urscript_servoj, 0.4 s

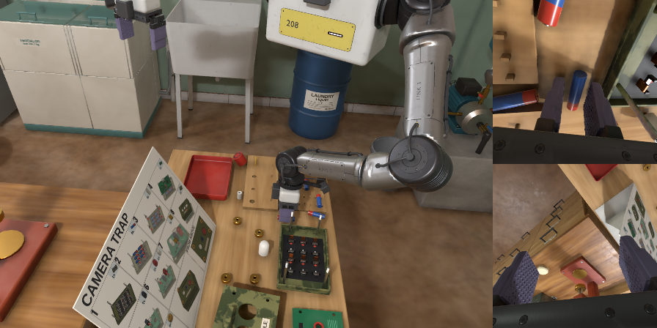R joints 69 59 -48 124 94 -115 62, 409 -300 472, 0 0 -100, 0 100 0, 94. L joints 53 24 -116 106 32 -74 40, 309 89 19, 17 8 -98, 88 44 19, 26. Torso joints 505. Base. Camera 1013 372 803, -67 -40 -63, -55 84 4
servoj([1.1956, 1.0355, -0.8417, 2.1724, 1.6403, -2.0081, 1.0820]) # right
rq_move(0) # right
servoj([0.9196, 0.4261, -2.0187, 1.8524, 0.5614, -1.2841, 0.6994]) # left
rq_move(185) # left
set_torso([0.505])
set_base([0.000, 0.000, 0.0000])

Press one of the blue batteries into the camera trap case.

servoj([1.1935, 1.0365, -0.8421, 2.1737, 1.6391, -2.0065, 1.0818]) # right
servoj([0.9293, 0.4190, -2.0364, 1.8472, 0.5650, -1.2731, 0.7122]) # left
rq_move(232) # left
set_torso([0.506])
set_base([0.000, 0.000, 0.0003])
